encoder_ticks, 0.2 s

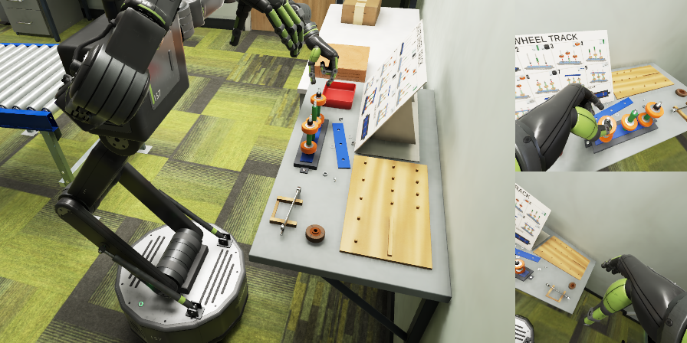R joints 126 37 -70 102 -87 109 -115, 405 -134 1282, 0 0 -100, 100 0 0, 96, tips 15 -12 123, 21 106 124, 4 106 125, -13 107 122, -28 104 102. L joints 93 85 -100 111 105 -35 29, 461 297 975, 0 -60 -80, -100 0 0, 17, tips 15 -24 125, 16 -69 125, 7 -43 74, -10 -40 66, -21 -39 59. Torso joints 400. Base. Camera 595 -816 1599, -22 71 -67, 96 27 -3
3481,2464,1252,3203,1061,3290,745,96,15,-12,123,21,106,124,4,106,125,-13,107,122,-28,104,102,3111,3019,908,3311,3242,1645,2376,17,15,-24,125,16,-69,125,7,-43,74,-10,-40,66,-21,-39,59,400,0,0,2048

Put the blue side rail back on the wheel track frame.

3481,2464,1251,3203,1060,3290,745,96,15,-12,123,21,106,124,4,106,125,-13,107,122,-28,104,102,3151,2996,933,3339,3070,1535,2489,17,15,-24,125,16,-69,125,7,-43,74,-10,-40,66,-21,-39,59,400,0,0,2048
